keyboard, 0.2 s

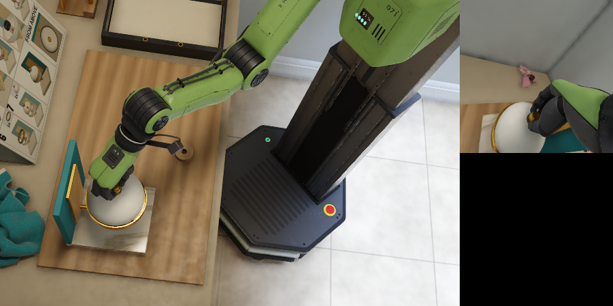R -78 1120 409, 0 100 0, -69 0 -73, 13, tips 15 31 124, 24 60 125, 5 58 125, -10 43 56. Base. Camera 1357, 14 90 41, 99 -15 0

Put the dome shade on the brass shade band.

> d2 s2 x13 thumb -1 0 0
